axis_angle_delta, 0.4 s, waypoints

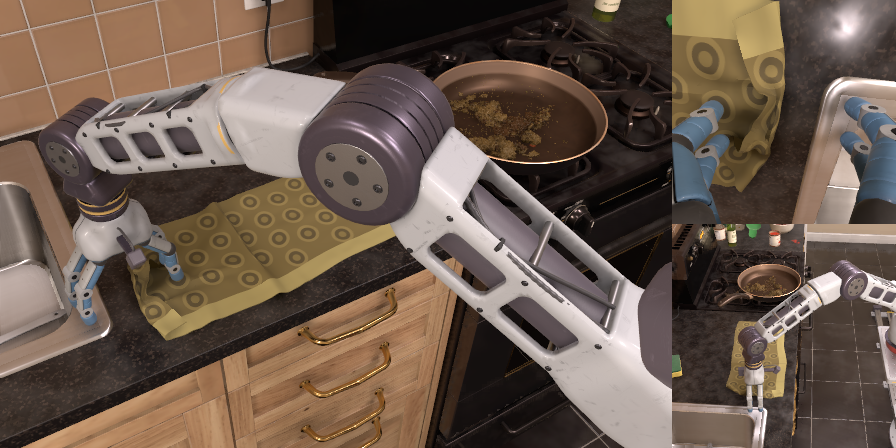R 887 388 33, 0 0 -100, -13 99 0, 112, tips 18 -64 147, 18 64 147, -18 65 146, -18 -65 146. Base. Camera 196 469 772, 62 -37 -69, -50 -87 2

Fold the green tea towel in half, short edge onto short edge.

position: 0.0 -0.6 3.3; rotation: -0.01 0.01 1.00 3.0; gripper: 11.2; thumb: 0.0 0.0 0.0; index: 0.0 0.0 0.0; middle: 0.0 -0.1 0.1; ring: 0.0 0.1 0.1
base: 0.0 0.0 0.0
